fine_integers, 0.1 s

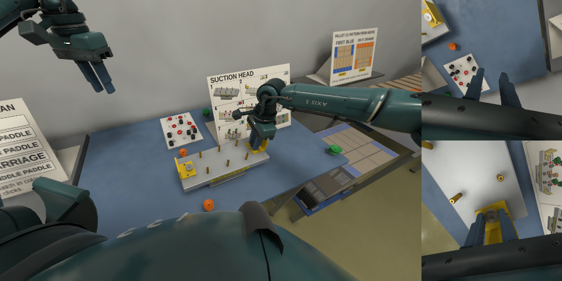R 498 -44 945, 0 1 -100, 90 44 0, 25. L 389 400 1163, 0 0 -100, -4 100 0, 28. Base. Head 15 46. Camera 107 21 1339, 67 18 -72, 26 -97 0
49806,-4382,94549,-16563,-26640,-57,2493,38935,39989,116250,595,-31368,21,2806,0,0,0,2616,8032

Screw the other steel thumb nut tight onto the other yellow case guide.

49951,-4540,94549,-22472,-21990,20,0,38960,39951,116238,592,-31362,12,2806,4,-1,0,2622,8030
